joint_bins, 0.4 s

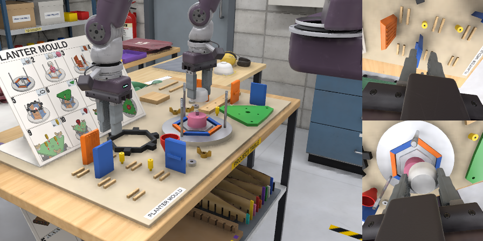R joints -24 42 39 74 1 25 38, 441 -19 125, 0 0 -100, -25 -97 0, 50. L joints 17 51 26 78 0 25 -103, 482 316 124, 1 0 -100, -100 -5 -1, 23. Torso joints 909. Base. Camera -88 901 467, 50 -78 -38, -84 -54 0

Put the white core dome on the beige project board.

173 130 124 125 127 133 84 110 94 106 138 152 128 118 197 170 128 128 128 128
